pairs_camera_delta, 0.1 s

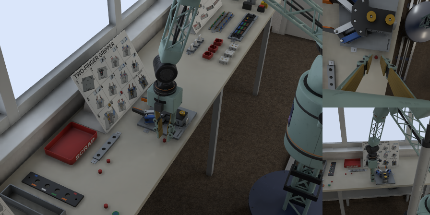R 14 111 1815, 0 76 65, 88 30 -36, 34. Base. Camera 2105, 0 -76 -65

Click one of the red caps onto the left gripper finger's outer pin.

position x=+0 y=+13 z=+11 rotation rx=-0.1 ry=+0.0 rz=+0.2 | base forward=+0 left=+0 turn_left=+0.0
